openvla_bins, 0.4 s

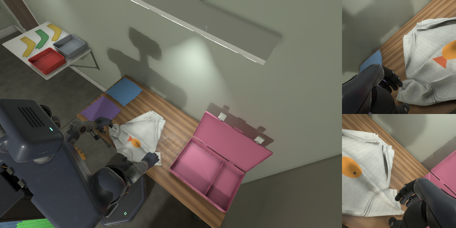R -138 297 1053, -4 47 88, 54 -73 41, 37, tips 15 21 124, 21 72 126, 4 72 125, -13 73 122, -27 75 110. L -431 103 1143, -4 47 88, -63 68 -39, 36, tips 15 -21 124, 21 -72 126, 4 -72 126, -13 -73 122, -27 -75 109. Base. Camera 1161, 6 -49 -87

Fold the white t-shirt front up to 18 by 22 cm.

121 131 140 130 106 89 97 128 128 128 128 128 128 128 128 128 128 128 128 128 128 128 134 140 136 126 150 167 96 128 128 128 128 128 128 128 128 128 128 128 128 128 128 128 128 128 128
